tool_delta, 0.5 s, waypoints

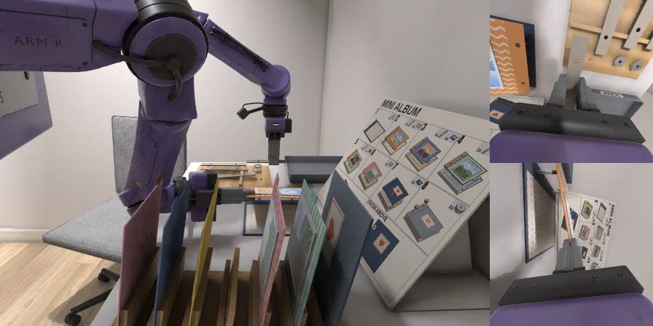R 5 269 630, 94 11 31, 4 -97 24, 1. L 80 262 869, 0 100 0, 2 0 100, 23. Base. Camera 348, 0 30 95, 100 0 0

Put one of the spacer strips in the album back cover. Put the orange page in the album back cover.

R502497500501500498499 L500500500500500500477 B500500500
